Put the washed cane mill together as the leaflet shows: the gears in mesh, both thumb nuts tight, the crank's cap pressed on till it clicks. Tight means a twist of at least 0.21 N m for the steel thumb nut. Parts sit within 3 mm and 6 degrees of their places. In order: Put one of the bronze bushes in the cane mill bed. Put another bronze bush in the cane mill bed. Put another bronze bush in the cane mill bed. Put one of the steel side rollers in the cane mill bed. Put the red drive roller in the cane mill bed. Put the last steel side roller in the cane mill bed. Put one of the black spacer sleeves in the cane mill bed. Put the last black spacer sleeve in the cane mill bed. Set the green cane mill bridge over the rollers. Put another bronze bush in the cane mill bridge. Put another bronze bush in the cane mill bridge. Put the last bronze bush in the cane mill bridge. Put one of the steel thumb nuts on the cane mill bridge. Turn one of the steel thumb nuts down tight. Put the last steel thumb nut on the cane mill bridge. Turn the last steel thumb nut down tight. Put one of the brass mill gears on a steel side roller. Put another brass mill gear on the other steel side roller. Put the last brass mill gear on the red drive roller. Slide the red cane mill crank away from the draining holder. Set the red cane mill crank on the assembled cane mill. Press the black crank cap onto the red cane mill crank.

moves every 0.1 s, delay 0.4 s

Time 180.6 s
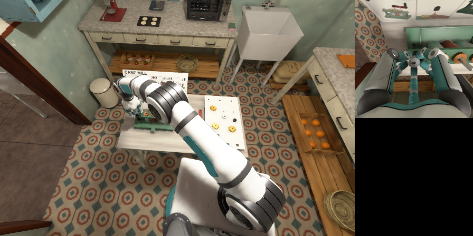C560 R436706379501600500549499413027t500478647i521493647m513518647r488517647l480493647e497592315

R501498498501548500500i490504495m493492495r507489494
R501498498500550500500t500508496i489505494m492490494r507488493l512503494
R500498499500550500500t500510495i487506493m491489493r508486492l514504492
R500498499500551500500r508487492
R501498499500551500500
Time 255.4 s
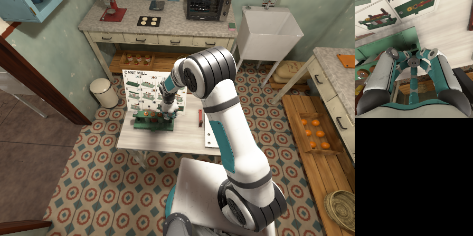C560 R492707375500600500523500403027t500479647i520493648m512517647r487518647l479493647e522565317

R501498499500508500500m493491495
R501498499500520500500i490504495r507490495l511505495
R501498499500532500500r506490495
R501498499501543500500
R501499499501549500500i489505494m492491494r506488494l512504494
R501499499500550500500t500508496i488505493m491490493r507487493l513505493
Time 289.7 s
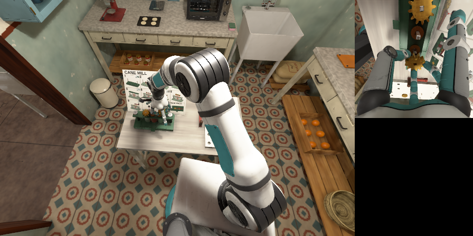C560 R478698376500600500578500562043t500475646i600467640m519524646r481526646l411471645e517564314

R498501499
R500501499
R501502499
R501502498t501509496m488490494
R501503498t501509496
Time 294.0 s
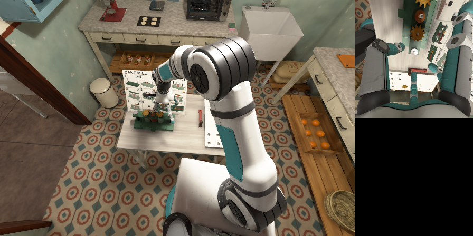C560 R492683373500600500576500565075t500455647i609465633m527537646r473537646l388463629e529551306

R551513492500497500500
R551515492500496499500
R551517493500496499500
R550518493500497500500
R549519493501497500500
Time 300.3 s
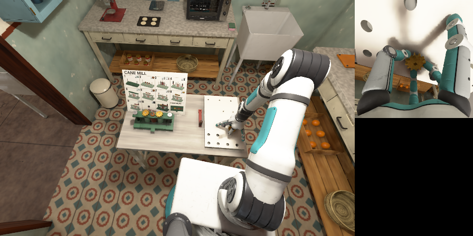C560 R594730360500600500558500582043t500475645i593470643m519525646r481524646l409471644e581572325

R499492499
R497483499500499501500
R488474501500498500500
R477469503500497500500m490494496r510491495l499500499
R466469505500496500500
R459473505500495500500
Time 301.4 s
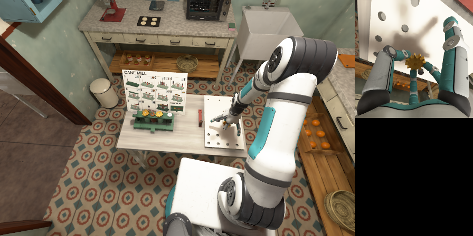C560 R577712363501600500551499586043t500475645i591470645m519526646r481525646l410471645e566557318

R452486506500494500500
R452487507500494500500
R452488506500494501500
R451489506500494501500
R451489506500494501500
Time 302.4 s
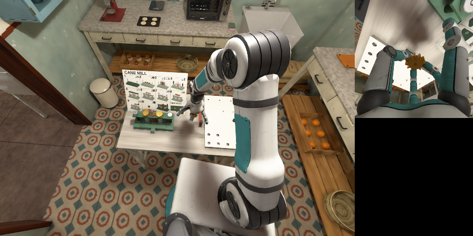C560 R520698371501600500529500596043t500475645i589471645m519526646r481525646l411471645e537553312

R451492506501494500500
R451493506501494501500
R452493506500494501500
R455495506500494501500
R460496505500495501500m489494496r513492494
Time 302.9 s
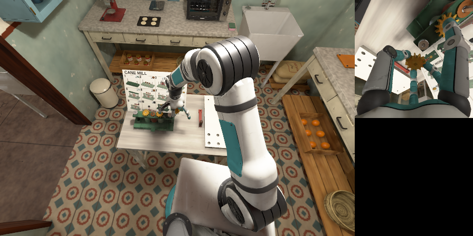C560 R494694375501600500518500598043t500476645i589471645m519526646r481525646l411471645e524558312

R472498503500496501500
R483499501
R492499500
hold
hold
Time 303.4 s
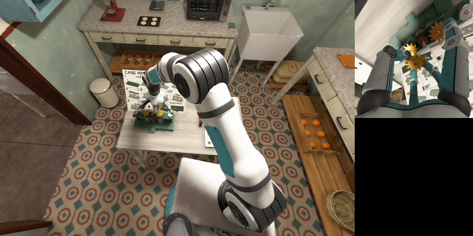C560 R469692378500600500507500600043t500476645i589471645m519526646r481525646l411471645e514565313

hold
hold
hold
R502498498
hold
hold
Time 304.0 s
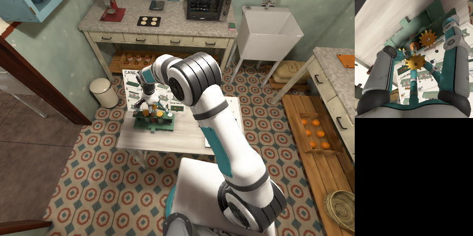C560 R466692379500600500507500600043t500476645i589471645m519526646r481525646l411471645e513566313

hold
Rt499508497m488494495r514492494
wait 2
R497501494501499499500
R494504490502498499500
R494504491
R496502495
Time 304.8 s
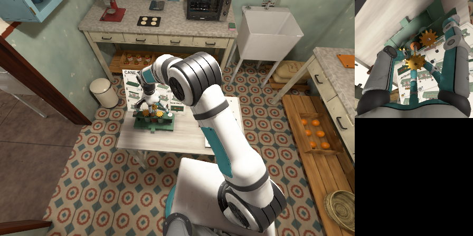C560 R467692379500600500507500600043t500476646i589471645m519526646r481525646l411471645e513566313

R499502497500499500500
R501502498
R501502498
R501502498
R501503499m487493495r515491494
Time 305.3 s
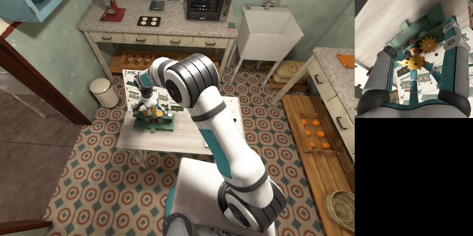C560 R464695376501600501505499600043t500476646i589471645m519526646r481525646l411471645e511567312

R501504499
hold
hold
hold
R501504499500501500500
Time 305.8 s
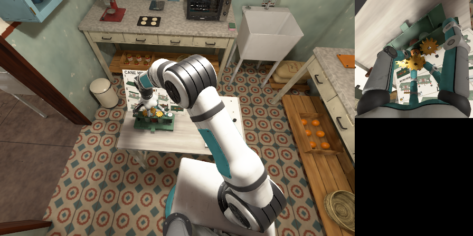C560 R464697376501600501504499600043t500476646i589471645m519526646r482525646l411471645e511568312

R501510499
R501510499500501500500
R501508499
R501507499501501501500
R501506498
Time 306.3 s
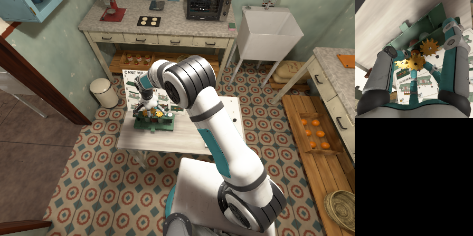C560 R464700376501600501505499600043t500476646i589471645m519526646r482525646l411471645e510570313

R501506498
R501505499
R501502499
hold
Rt499508497r515493494
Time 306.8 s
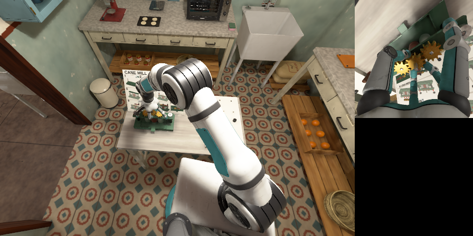C560 R464704376500600502506498600043t500475646i589471645m519526646r482525646l411471645e509572315

hold
Rt499506497m491493496r511494495
Rt500502499m496498499r504498499
Rt500499500m500501500r499500500
Rm500501500
Rt500499500m500501500r500501500
Rm500501500r500501500
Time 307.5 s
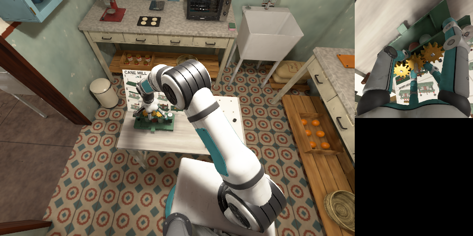C560 R464705376500600502506498600043t500475646i589471645m519526646r482525646l411471645e509573315

Rt500497500m501503500r499503500
R500498499t500491500i508497496m504507500r497506500l492497496
R500497499t500491500i513496492m505507500r496506500l487496492
R501491499t500493500i516495489r498504500l487496492
R502483498i515495489m501501500r500501500l487496491
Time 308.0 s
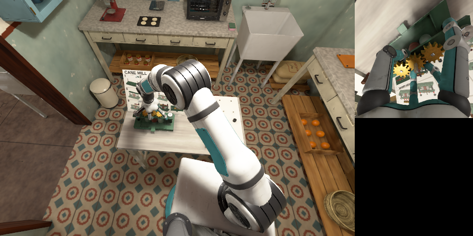C560 R464705376500600502506498600049t500472646i589471645m521528646r479527647l411471645e509573315

R503471498500501500500m499498500r501498500l491497493
R506461499500504500500i507498494m498497500l493497495
R515457498500511500500m498497500l495498496
R524458497499517500500i502499498m498498500l496499497
R531467497499523500500l497499497
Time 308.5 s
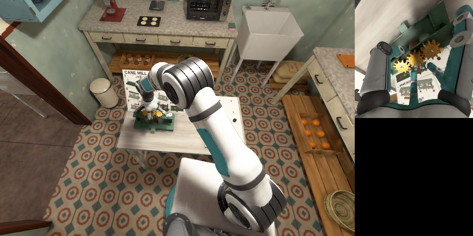C560 R464698375500600502507498600062t500464646i609465633m525533646r477532647l394466635e511568312

R536480497500527500500i501499499m499499500
R537490497500528500500
R537496497500528500500
R537502497500528500500
R537505497500527500500
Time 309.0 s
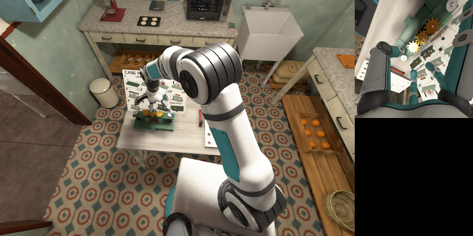C560 R478680375500600501542499591059t500463646i612463629m522530646r478530647l388464630e521554306

R537508496499527500500
R537511496500528500500
R537513497500528500500
R537515497500527500500
R538518496500527500500
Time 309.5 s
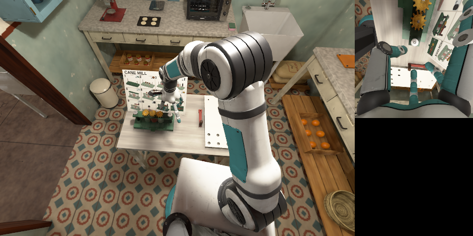C560 R498681374500600501583500556058t500463646i612463629m522530646r478530647l388463629e530549305

R538519496500528500500
R537521497500528500500
R537523496500527500500
R537527496500527499500
R536529497500527499500
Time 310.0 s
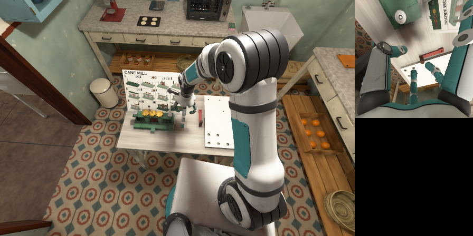C560 R520692372500600500600500500058t500463646i612463629m522530646r478530647l388463629e538550309

R533531497500524500500
R528531497501520500500
R518525498501513499500
R508517498500506499500
R503508498500502500500
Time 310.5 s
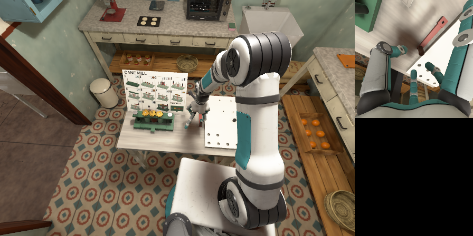C560 R539709371499600499588500452058t500463646i612463629m522530646r478530647l388463629e546557318

hold
hold
hold
R500500499
hold
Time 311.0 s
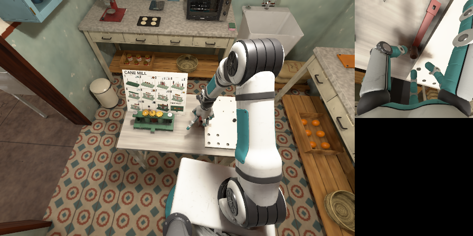C560 R543716371500600500583500444058t500463646i612463629m522530646r478530647l388463629e548563323

hold
hold
R501505499
R501511499500499500500
R501514499
R501514499
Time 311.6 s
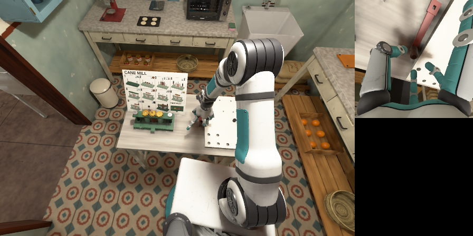C560 R543716371500600500583500444058t500463646i612463629m522530646r478530647l388463629e548563323

R501511499
R501507499
hold
R500500498
hold
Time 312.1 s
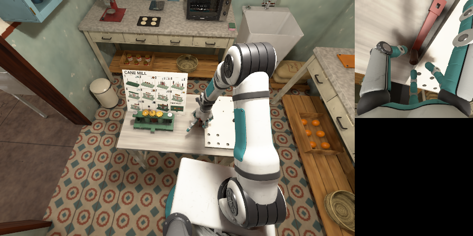C560 R543723371500600499583500445058t500463646i612463629m522530646r478530647l388463629e547568327

R501499499
Rt500501500m499499500r502498500
Rt500504500m497496500r504496500
hold
Rt500504500m497496500r503495500
Rt500504500m497496500r503495500
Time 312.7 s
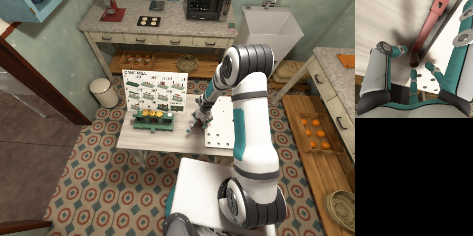C560 R543724371500600500583500445058t500463646i612463629m522530646r478530647l388463629e547569327

Rt500504500r503495500
Rt500504500m497496500r504495499
Rt500504500m497496500r504495499
Rt500504500m497496500r503496500
Rt500504500m497496500r503496500
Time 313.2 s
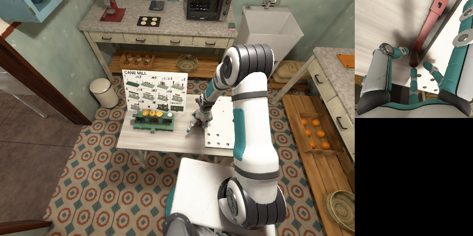C560 R543724371500600500583500445045t500469646i612463629m518525646r483524647l388463629e547569327

Rt500504500m497496500r503496500
Rt500504500m497496500r503496500
Rt500504500m497496500r503496500
Rt500504500m497496500r503496500
Rt500504500m497496500r503496500
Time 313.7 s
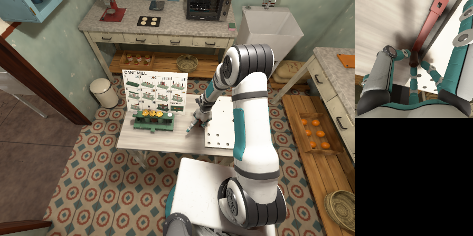C560 R543724371500600500583500445031t500476646i612463629m514519647r487517647l388463629e547569327

Rt500504500m497496500r500500499
Rt500499500m497496500r499501499
Rt500503498m498497498r503496498l500500501
Rt500508495i496502504m496494495r506492496l502501502
R500499497500497500500i494502505m497495496l506502505
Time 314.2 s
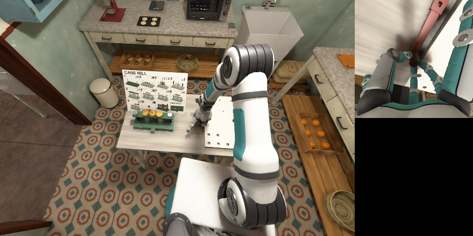C560 R543724371500600500583500445019t500481647i612463629m510514647r491513647l388463629e547569327

R500499496501495500500t500510495i494502505m496494496r505493496l506502505
R500499495501494500500t500510495i494502505l506502505
R501499495500493500500i494502505r505493496l506502505
R501499495500493500500i494502504l506502505
R500499495500493500500i494502504r504492496l506502504
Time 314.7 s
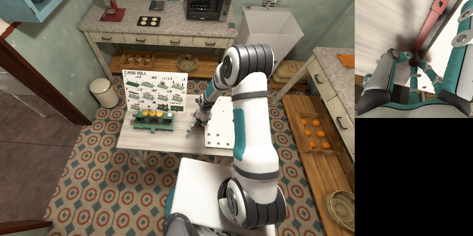C560 R543724370500600500585500447017t500481646i608465633m509512646r492512646l391464632e547569327

R500499495500493500500i494502504l506502504
R500499495500493500500i494502504l506502504
R500499494500493501500i493502504m496493496l507502504
R501499494500493501500i494502504l507502504
R501499495500493500500
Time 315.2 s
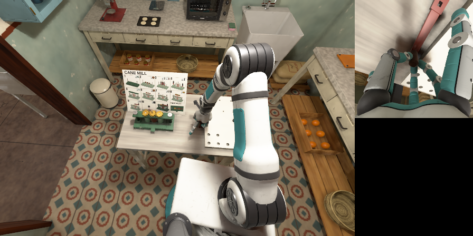C560 R543724368500600500591500458016t500482646i600467639m509512646r492512646l400467639e547568327

R500499495500493500500i496501502l505502502
R500499495500493500500i499501500
R501499495500493500500
R501499495500493500500i499501500
R500499495501493500500
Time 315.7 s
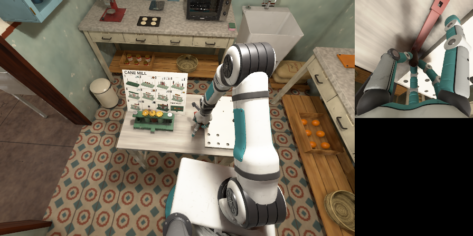C560 R542724365500600500596500473016t500482646i592470645m509512646r492512646l409470644e547567326

R500499495501493500500
R500499495500494500500
R501499495500494500500
R501499494500493500500
R501499494500493500500m497494496r504491495
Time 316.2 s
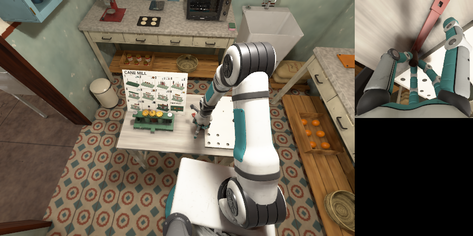C560 R542724364500600500599500485016t500482646i589471645m509512646r492512646l411471645e546567326

R500499495500493500500
R500499496500493501500
R500499495500493501500
R501499495500493500500
R501499495500493500500
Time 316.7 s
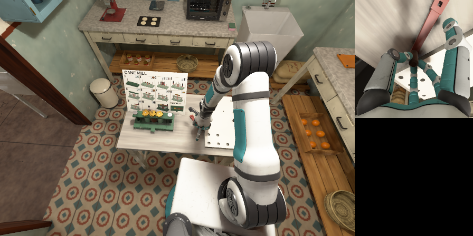C560 R542724361500600500600500499016t500482646i589471645m509512646r491511646l411471645e546566325

R500499494500493500500t500511495m497493497r505490495
R500499494500493500500
R500499495500493500500m496493496r505490494
R501499495500494500500t500512494
R501499495500494500500
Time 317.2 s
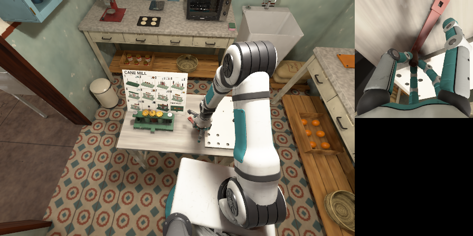C560 R542724359500600500599500513016t500482646i589471645m510512646r492511646l411471645e546565325

R500499495500493500500m496493496r505490494
R500499495501493500500t500513493
R500499495501493500500r505489494
R501499495500493500500
R501499495500493500500m495492495r505489493
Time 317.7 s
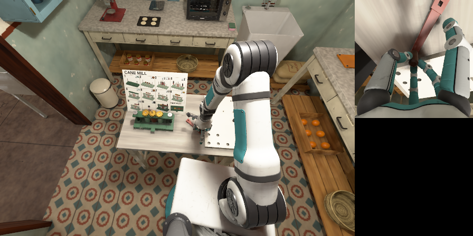C560 R542724357500600500597500524016t500481647i589471645m510512646r492511646l411471645e546565324

R501499495500493501500t501514492r506488493
R500499494500493501500
R500499495500493500500
R500499495500493500500
R500499495500493500500
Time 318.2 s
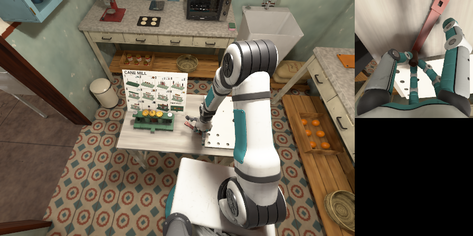C560 R542724354500600500592500539016t500481646i589471645m510512646r492511646l411471645e546564324

R501499495500493500500
R501499495500493500500
R500499495500494500500
R500499495500494500500
R500499496500495500500
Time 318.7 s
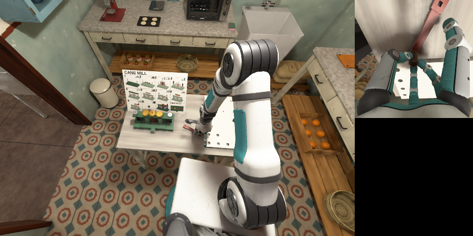C560 R541724352500600500586500551016t500482646i589471645m510512646r492511646l411471645e545564323

R501499497500497500500
R501499498
hold
hold
Rt500507497m498496498r503493497
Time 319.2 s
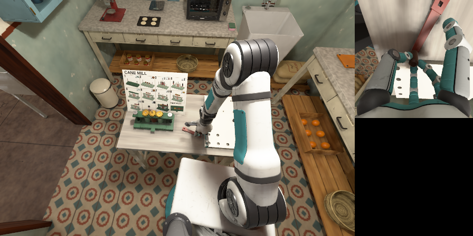C560 R541724350500600500581500559016t500482646i589471645m510512646r492511646l411471645e545563323

R501498499t500499500m500499500r500499500
Rm500501500r500501500
Rm500501500
R500499499t500500499m501501499r499501499
Rt500499499i502499499m501501499r499501499l498499499
Rt500495500i503499499m503504500r496504500l497499499
R501497499t500492500i512496493m505508500r493509500l487496493
